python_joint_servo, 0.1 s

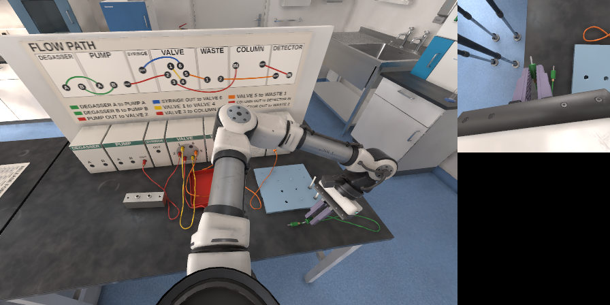R joints 6 101 102 106 -116 -103 146, 476 -295 135, -14 53 -84, 97 25 0, 11. Torso joints 684. Base. Head -8 44. Camera 252 -11 659, 71 -10 -69, -14 -99 0
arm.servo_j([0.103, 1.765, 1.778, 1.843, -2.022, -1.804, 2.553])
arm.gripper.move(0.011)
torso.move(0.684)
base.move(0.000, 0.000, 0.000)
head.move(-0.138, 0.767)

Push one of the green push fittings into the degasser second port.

arm.servo_j([0.073, 1.800, 1.720, 1.795, -2.156, -1.854, 2.435])
arm.gripper.move(0.000)
